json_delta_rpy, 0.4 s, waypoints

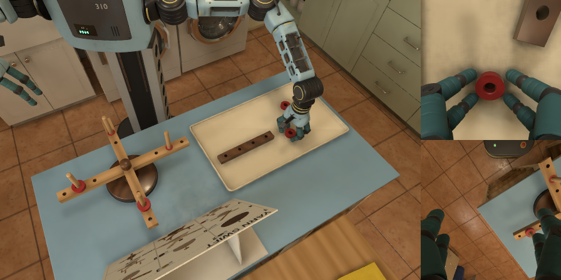R 411 -157 1106, 0 0 -100, 0 100 0, 112, tips 19 -66 131, 19 66 131, -19 66 131, -19 -66 131. L 276 660 820, 0 0 -100, -70 -72 0, 35, tips 18 26 131, 19 -25 131, -19 -25 131, -19 25 131. Base. Camera 903 401 1689, -55 -3 -83, -6 100 1

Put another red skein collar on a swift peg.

{"right": {"position": {"x": 0.0, "y": 0.3, "z": 0.0}, "rotation": {"roll": 0.1, "pitch": 0.0, "yaw": 0.0}}, "left": {"position": {"x": 0.0, "y": 0.0, "z": -0.9}, "rotation": {"roll": -0.1, "pitch": 0.0, "yaw": 0.0}, "grip": 0.22, "thumb": {"thumb_x": 0.0, "thumb_y": -6.1, "thumb_z": 0.5}, "index": {"index_x": 0.0, "index_y": 6.8, "index_z": 0.4}, "middle": {"middle_x": 0.0, "middle_y": 5.0, "middle_z": 0.0}, "ring": {"ring_x": 0.0, "ring_y": -5.8, "ring_z": 0.4}}}
